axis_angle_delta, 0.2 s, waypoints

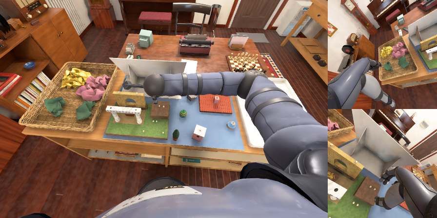R 520 -59 208, 0 0 -100, 96 -28 1, 42, tips 15 18 124, 24 75 126, 6 75 125, -10 41 66, -22 39 60. L 398 463 464, 0 0 -100, -100 0 0, 96, tips 15 12 123, 21 -106 124, 4 -106 125, -13 -107 122, -28 -104 102. Base. Head -11 56. Camera 120 -14 706, 55 -11 -83, -20 -98 0

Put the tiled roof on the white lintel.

right position: -0.1 -4.6 -0.1; rotation: 0.59 0.14 -0.79 0.2; gripper: 4.2; thumb: 0.0 0.0 0.0; index: 0.0 0.0 0.0; middle: 0.0 0.0 0.0; ring: 0.0 0.0 0.0; little: 0.0 0.0 0.0
left position: 0.0 0.0 0.0; rotation: 0.99 -0.07 0.15 0.1
base: 0.0 0.0 0.0
